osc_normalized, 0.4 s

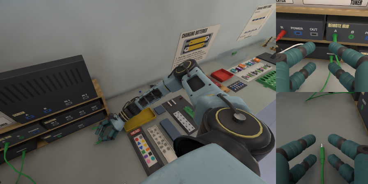R 416 -63 850, 8 93 -37, 100 -9 0, 17, tips 18 -17 131, 19 17 131, -19 17 131, -19 -17 131. L 471 298 978, 95 -8 -31, -9 -100 0, 19, tips 19 18 131, 19 -18 131, -19 -18 131, -19 18 131. Base. Head -40 46. Camera 115 -51 1416, 53 -45 -72, -64 -77 0

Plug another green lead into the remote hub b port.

[0.004, 0.008, -0.005, 0.000, 0.000, 0.000, 0.69, 0.000, 0.000, 0.000, 0.000, 0.000, 0.000, 0.000, 0.000, 0.000, 0.000, 0.000, 0.000, 0.000, 0.000, 0.000, 0.000, 0.000, 0.000, 0.66, 0.000, 0.000, 0.000, 0.000, 0.000, 0.000, 0.000, 0.000, 0.000, 0.000, 0.000, 0.000, 0.000, 0.000, 0.000, 0.000, 0.000]
